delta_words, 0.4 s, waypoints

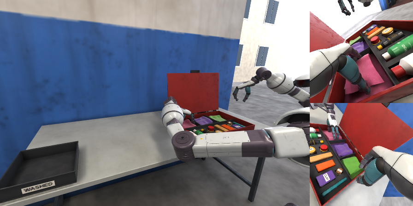R 734 296 1203, 0 100 0, -81 0 58, 31, tips 21 32 154, 30 84 154, 6 84 154. L 274 501 1117, 18 98 9, -89 20 -40, 116, tips 20 10 153, 30 -126 155, 6 -126 155. Base. Camera 1361, 1 28 96, 100 -2 0

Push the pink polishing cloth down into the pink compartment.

R right 0 open 1t500500500i500500500m500500500 L right 3 down 2 near 12 tipaway 0 open 1t503501500i500500500m500500500 B500500500
